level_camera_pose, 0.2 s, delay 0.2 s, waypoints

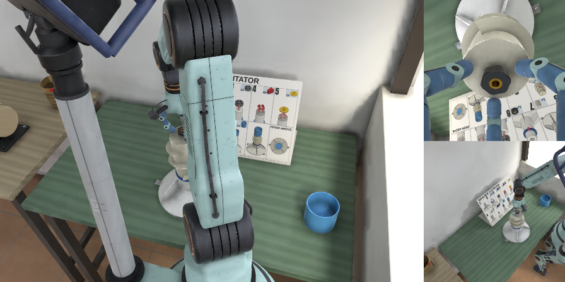R -130 692 776, 0 100 0, -31 0 95, 52, tips 0 -34 146, 29 17 146, -30 17 146. Base. Camera 976, -5 69 72, 100 7 0
R467673444500600500469500595052t500500500i500500500m500500500 B500500500

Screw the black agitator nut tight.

R468673444500600500427500568052t500499500i499499500m499501500
